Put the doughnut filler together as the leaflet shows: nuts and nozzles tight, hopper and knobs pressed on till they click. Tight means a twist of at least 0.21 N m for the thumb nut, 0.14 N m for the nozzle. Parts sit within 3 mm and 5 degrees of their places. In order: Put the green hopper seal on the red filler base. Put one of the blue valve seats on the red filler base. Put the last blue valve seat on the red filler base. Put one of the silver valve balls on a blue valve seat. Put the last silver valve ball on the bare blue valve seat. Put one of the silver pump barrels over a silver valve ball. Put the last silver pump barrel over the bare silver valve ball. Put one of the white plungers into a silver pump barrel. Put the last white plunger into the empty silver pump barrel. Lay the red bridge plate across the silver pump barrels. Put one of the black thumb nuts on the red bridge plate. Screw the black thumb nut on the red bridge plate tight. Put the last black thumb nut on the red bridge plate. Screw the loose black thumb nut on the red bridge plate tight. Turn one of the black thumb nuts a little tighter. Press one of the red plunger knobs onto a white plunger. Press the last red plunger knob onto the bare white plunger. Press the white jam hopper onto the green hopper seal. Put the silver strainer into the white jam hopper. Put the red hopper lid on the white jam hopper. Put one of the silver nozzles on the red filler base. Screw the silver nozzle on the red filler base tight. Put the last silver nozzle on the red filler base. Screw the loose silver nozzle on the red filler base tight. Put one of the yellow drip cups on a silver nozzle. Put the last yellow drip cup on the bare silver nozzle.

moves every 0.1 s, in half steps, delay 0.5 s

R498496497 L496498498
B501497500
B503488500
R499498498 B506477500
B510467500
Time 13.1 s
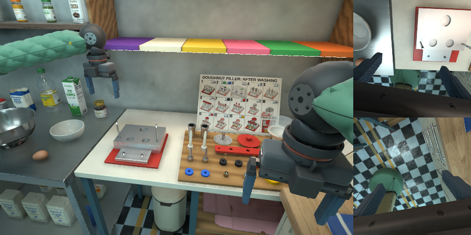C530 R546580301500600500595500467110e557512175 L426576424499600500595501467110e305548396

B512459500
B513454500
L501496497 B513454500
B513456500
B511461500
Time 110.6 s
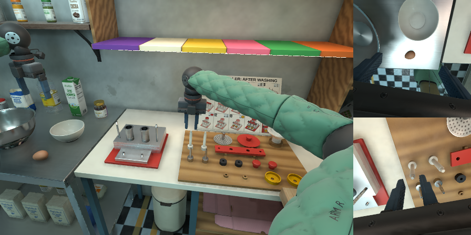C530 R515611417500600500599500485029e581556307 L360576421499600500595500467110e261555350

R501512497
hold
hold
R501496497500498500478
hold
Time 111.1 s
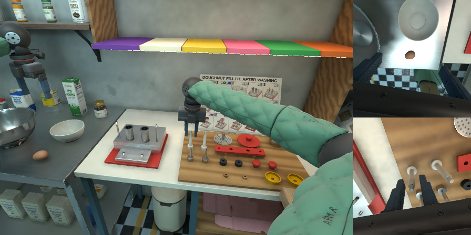C530 R515621417500600500599500485029e581561307 L360576421499600500595500467110e261555350

hold
hold
hold
R501498497500500500496
hold
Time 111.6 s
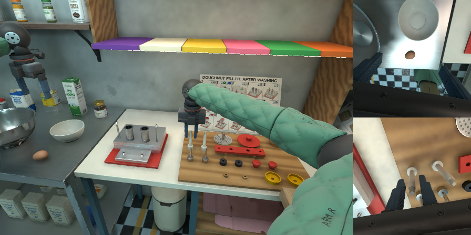C530 R515622417500600500599500486011e581562308 L360576421499600500595500467110e261555350

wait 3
R502486496
R501472497e493488507
R498450497
R491432497
R475414498
R458404498e474462526
R442406499e465456535
R428412499
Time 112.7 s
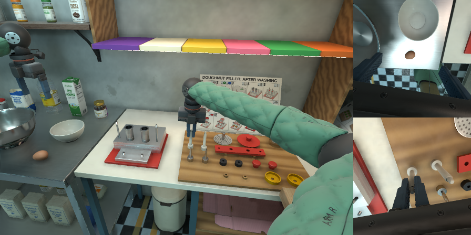C530 R515619417500600500599500486011e581558308 L360576421499600500595500467110e261555350

R415424498
R408436498
R402448497e443476552
R400458496e440478551
R401472498e438488552
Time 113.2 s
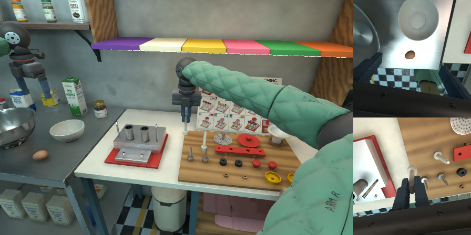C530 R505597417500600500599500486011e576548312 L360576421499600500595500467110e261555350

R405488497e438502552
R425508499e449510543
R444522498
R470526498
R486522497
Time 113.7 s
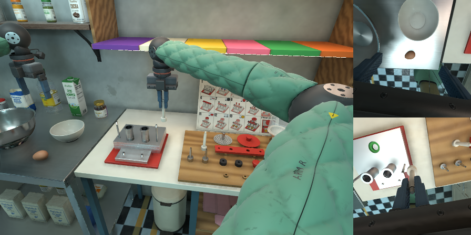C530 R481584417500600500599500486011e563541323 L360576421499600500595500467110e261555350

R498512497
hold
hold
hold
R501502497
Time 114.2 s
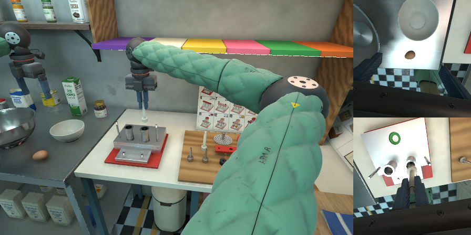C530 R465588417500600500599500486011e557543329 L360576421499600500595500467110e261555351

R502510496
R502514496
R502514496
R501514497
R501516497
